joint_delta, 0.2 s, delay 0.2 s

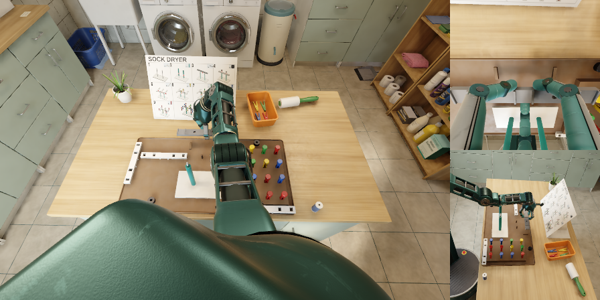R joints -48 51 43 33 -71 121, 431 481 979, 0 0 -100, 22 -98 0, 36, tips 0 -25 151, 21 12 151, -26 15 153. Torso joints 780. Base. Head 43 57. Camera 81 49 1662, 40 38 -83, 69 -73 0

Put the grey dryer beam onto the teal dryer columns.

R500503476504517488485t500504499i495497498m510494496 T521 B500500500 E499500
